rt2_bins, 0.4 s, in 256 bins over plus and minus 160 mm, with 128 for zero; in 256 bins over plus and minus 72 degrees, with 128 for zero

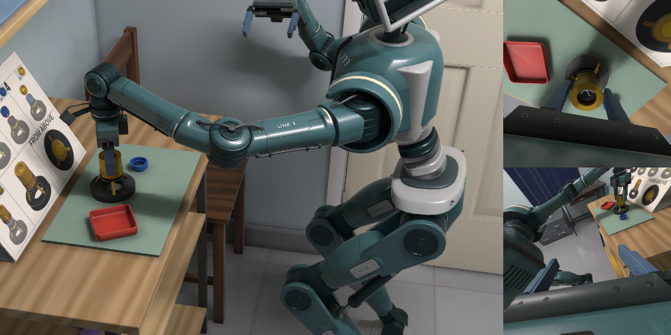R 362 -96 223, -8 92 -38, 99 4 -11, 110. L 570 415 88, 0 0 -100, 46 -89 0, 60. Base. Camera -174 1726 1090, 25 -79 -56, -95 -31 2

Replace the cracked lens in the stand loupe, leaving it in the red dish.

0 128 128 128 128 128 128 0 128 128 128 129 127 45 115 128 128 128
